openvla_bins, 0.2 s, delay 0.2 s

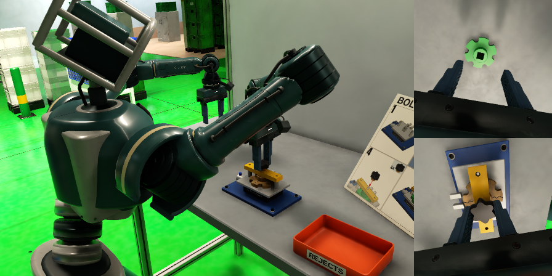R 154 70 1009, 6 92 37, -71 31 -64, 33. L 25 -76 1379, 6 93 37, -80 27 -54, 62. Base. Camera 555, -6 -93 -37

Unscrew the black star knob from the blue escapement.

128 128 129 124 64 102 1 128 128 128 128 128 128 144 128 128 128
